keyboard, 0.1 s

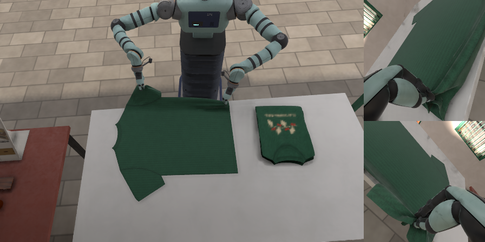R -273 1160 897, 0 100 6, 5 6 -100, 0, tips 12 30 105, 18 40 105, 4 42 105. L 214 1221 828, 0 100 8, 40 -7 91, 0, tips 11 -40 103, 17 -36 103, 2 -45 107. Base. Camera 1284, -3 87 50, 100 4 0

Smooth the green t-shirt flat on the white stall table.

R> r6 s9 L> r2 s3 i1 q2
